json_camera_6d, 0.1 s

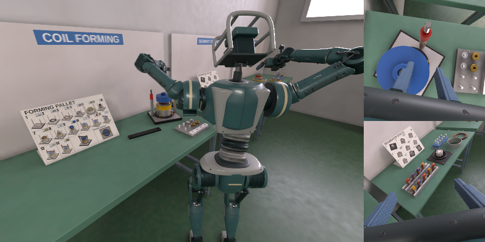R 567 -353 1114, -3 3 100, 100 0 3, 110. L -109 -247 1316, 26 72 64, 68 34 -65, 41. Base. Camera 599, 2 -90 -43
{"right": {"position": [0.567, -0.353, 1.114], "rotation": [0.004, -0.999, 0.034, 0.999, 0.005, 0.033], "gripper": 0.110}, "left": {"position": [-0.109, -0.247, 1.316], "rotation": [0.685, -0.607, 0.403, 0.682, 0.337, -0.650], "gripper": 0.041}, "base": [0.000, 0.000, 0.000]}

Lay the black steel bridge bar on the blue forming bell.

{"right": {"position": [0.568, -0.353, 1.114], "rotation": [0.004, -0.999, 0.034, 0.999, 0.005, 0.033], "gripper": 0.110}, "left": {"position": [-0.128, -0.235, 1.295], "rotation": [0.701, -0.583, 0.410, 0.669, 0.338, -0.662], "gripper": 0.058}, "base": [0.000, 0.000, 0.000]}
